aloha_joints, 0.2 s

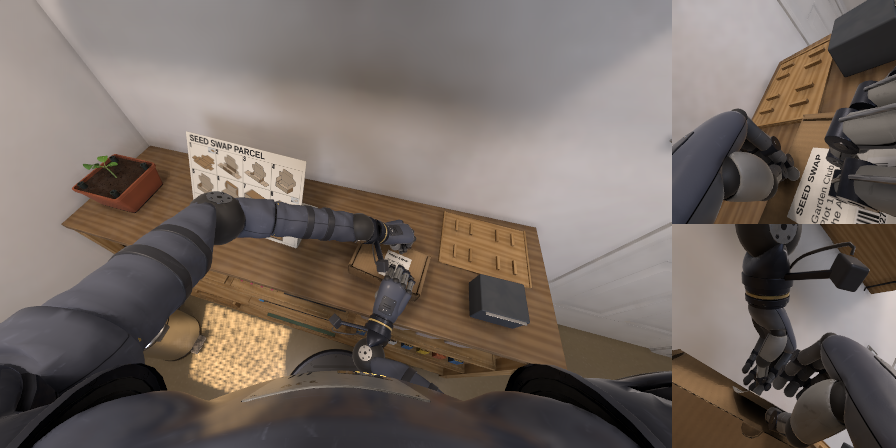R joints -17 16 -48 96 -101 -79 108, 380 -159 917, 76 -38 -52, 47 -24 85, 19, tips 15 28 124, 21 62 125, 4 62 125, -12 62 122, -28 64 110. L joints 65 1 -110 71 53 -14 21, 464 -201 899, 7 -23 -97, -27 93 -24, 0, tips 13 -57 118, 21 -43 122, 4 -52 126, -13 -51 121, -28 -53 109. Torso joints 849. Base. Head 0 56. Camera 120 1 1548, 56 0 -83, 0 -100 0
[1.134, 0.019, -1.916, 1.245, 0.918, -0.250, 0.359, 0.00, 0.013, -0.057, 0.118, 0.021, -0.043, 0.122, 0.004, -0.052, 0.126, -0.013, -0.051, 0.121, -0.028, -0.053, 0.109, -0.291, 0.271, -0.833, 1.676, -1.770, -1.377, 1.888, 0.20, 0.015, 0.028, 0.124, 0.021, 0.062, 0.125, 0.004, 0.062, 0.125, -0.012, 0.062, 0.122, -0.028, 0.064, 0.110, 0.849, 0.000, 0.000, 0.000, 0.001, 0.976]

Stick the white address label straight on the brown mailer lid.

[1.135, 0.015, -1.925, 1.237, 0.927, -0.246, 0.356, 0.00, 0.020, -0.079, 0.103, 0.019, -0.030, 0.114, 0.005, -0.039, 0.119, -0.013, -0.051, 0.121, -0.028, -0.053, 0.109, -0.314, 0.270, -0.847, 1.687, -1.790, -1.396, 1.888, 0.21, 0.014, 0.026, 0.124, 0.021, 0.062, 0.125, 0.004, 0.062, 0.125, -0.012, 0.062, 0.122, -0.028, 0.065, 0.110, 0.849, 0.000, 0.000, 0.000, 0.002, 0.976]
